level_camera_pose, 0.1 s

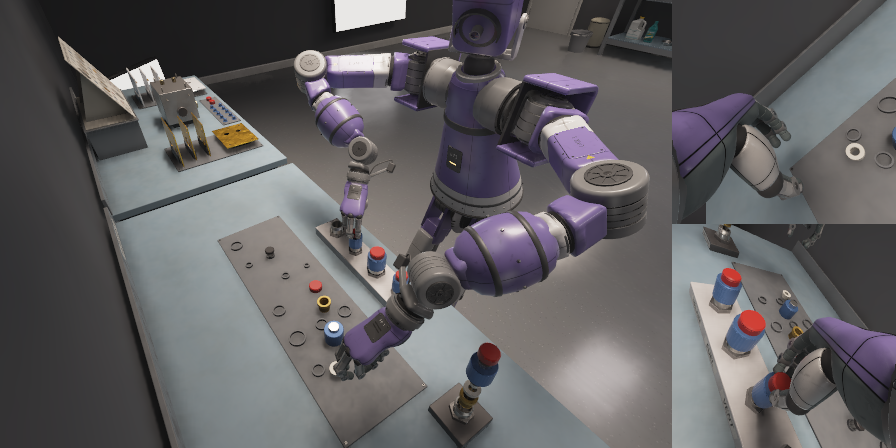R 46 684 770, -2 100 -1, -28 -2 -96, 19, tips 15 29 124, 24 62 125, 6 64 125, -10 42 56. L 41 627 342, 0 100 -1, 92 0 40, 50, tips 15 -14 125, 24 -79 126, 6 -79 126, -10 -40 66. Base. Camera 789, -1 65 76, 100 2 0
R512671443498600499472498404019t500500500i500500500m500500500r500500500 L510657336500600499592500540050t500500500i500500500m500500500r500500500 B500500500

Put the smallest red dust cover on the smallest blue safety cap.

R512670443497600498472498404005t502520494i498490497m500491496 Lr500499500
